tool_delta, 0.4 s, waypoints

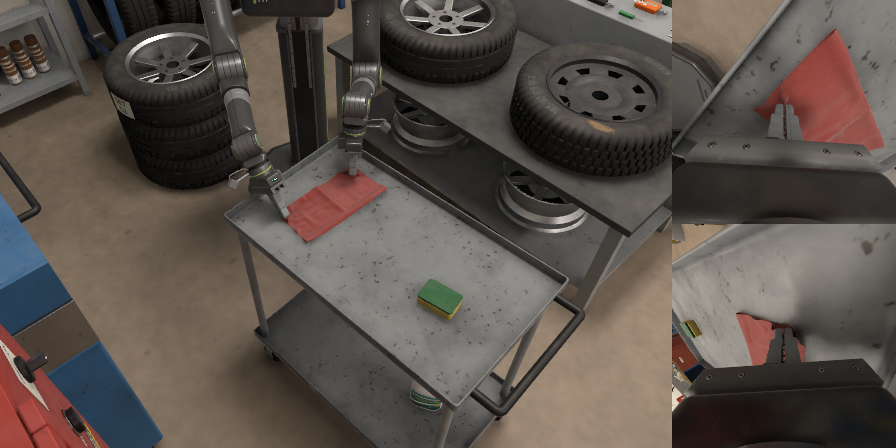R -179 1195 1082, 41 82 -40, -56 58 60, 2. L 16 1191 1244, -5 98 -19, -6 -20 -98, 2. Camera 2001, -2 76 66, 100 3 0

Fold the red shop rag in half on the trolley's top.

R504505498500500500522 L497499501503501500540
